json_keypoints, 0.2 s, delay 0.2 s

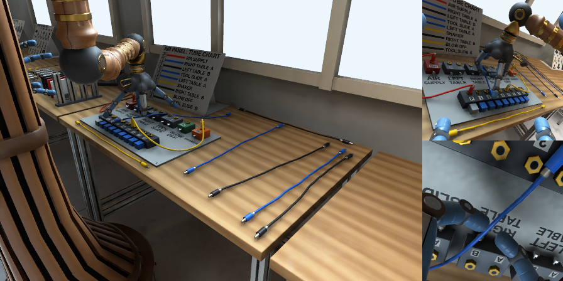R 392 39 54, 0 -1 -100, 39 92 0, 18, tips 0 -19 163, 146 0 157, 0 18 163, -146 0 157. L 122 297 244, 84 -55 2, -19 -26 95, 195, tips 0 110 179, 110 0 179, 0 -109 179, -109 0 179. Camera -220 -1006 505, 63 64 -44, 72 -70 0
{"right": {"points": [391.7, 39.6, 173.7, 384.3, 21.5, 53.8, 399.0, 56.4, 53.6], "thumb": [0.0, -19.0, 162.5], "index": [146.0, 0.3, 157.4], "middle": [0.0, 18.4, 162.9], "ring": [-145.9, 0.1, 157.4]}, "left": {"points": [21.7, 363.1, 242.2, 101.8, 269.2, 346.0, 142.6, 325.7, 142.2], "thumb": [0.0, 109.8, 178.6], "index": [110.1, 0.0, 178.6], "middle": [0.0, -109.4, 179.4], "ring": [-109.3, 0.0, 179.3]}}

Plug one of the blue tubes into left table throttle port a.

{"right": {"points": [392.3, 38.8, 163.7, 384.5, 20.7, 43.8, 400.0, 55.5, 43.6], "thumb": [0.0, -19.9, 163.2], "index": [146.1, 0.3, 157.3], "middle": [0.1, 18.5, 162.9], "ring": [-146.0, 0.1, 157.4]}, "left": {"points": [21.8, 363.2, 242.2, 102.0, 269.3, 346.0, 142.6, 325.9, 142.1], "thumb": [0.0, 110.3, 178.7], "index": [110.2, 0.0, 178.5], "middle": [0.0, -109.8, 179.2], "ring": [-109.9, 0.0, 179.5]}}
